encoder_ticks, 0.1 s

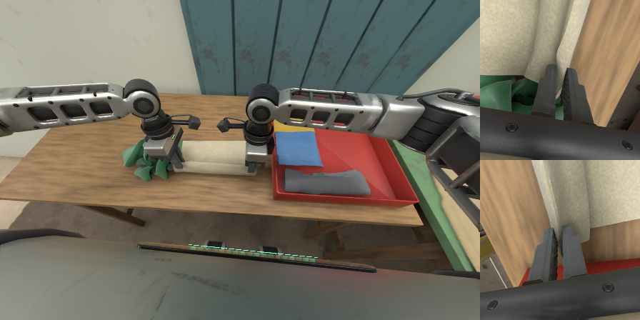R joints 72 19 -90 103 80 -86 -9, 348 -6 853, -12 5 -99, 99 4 -12, 8. L joints 75 59 -94 118 84 -79 -29, 343 211 853, -13 -8 -99, -99 -3 13, 9. Torso joints 411. Base. Head 5 58. Camera 109 6 1270, 53 5 -85, 9 -100 0
2873,2264,1018,3214,2957,1073,1951,8,2898,2714,983,3388,3006,1152,1717,9,411,0,0,2048,2106,2707

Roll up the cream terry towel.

2877,2239,1048,3088,3047,1037,1848,6,2914,2656,999,3260,3104,1087,1637,7,411,0,0,2048,2105,2707
